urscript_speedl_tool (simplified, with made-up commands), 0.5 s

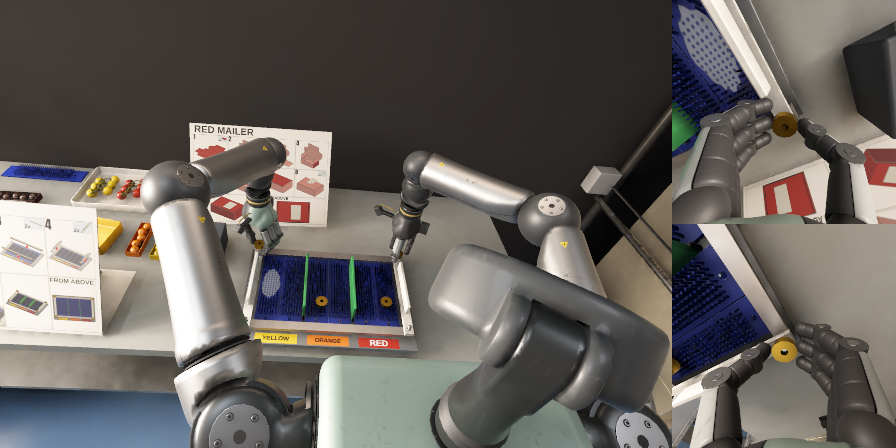R 262 759 716, 0 100 -2, 41 2 91, 29, tips 0 -24 145, 23 22 146, 0 22 147, -23 21 147. L -130 760 712, 0 100 -4, -86 2 51, 28, tips 0 24 145, 23 -21 147, 0 -22 147, -23 -22 146. Base. Camera 806, 7 68 73, 99 -11 0

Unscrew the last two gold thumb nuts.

right: speedl(in_tool([-0.002, -0.005, -0.001, -0.01, 0.00, -0.42]), a=5)
right: rq_move(232)
right: set_thumb([0.000, 0.025, -0.010])
right: set_index([0.000, -0.013, -0.004])
right: set_middle([0.000, -0.015, -0.005])
right: set_ring([0.000, -0.015, -0.004])
left: speedl(in_tool([0.000, 0.005, 0.000, -0.01, -0.01, -0.41]), a=5)
left: rq_move(237)
left: set_thumb([0.000, -0.040, -0.019])
left: set_index([0.000, 0.021, -0.007])
left: set_middle([0.000, 0.021, -0.008])
left: set_ring([0.000, 0.020, -0.007])
set_base([0.000, 0.000, 0.000])
